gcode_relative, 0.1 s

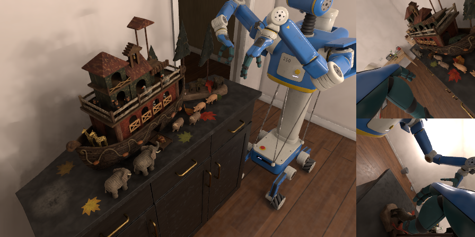R 406 -270 149, 48 9 -87, 15 97 18, 54, tips 15 12 124, 21 81 125, 4 81 125. L 596 24 275, 0 0 -100, -100 0 0, 96, tips 15 12 123, 21 -106 124, 4 -106 125. Base. Camera 1473 539 816, -51 -58 -63, -73 68 -4

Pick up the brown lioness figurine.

T1 G91 G1 X-0.6 Y6.1 Z-2.4 A-0.4 B-0.9 C2.7 S54.7
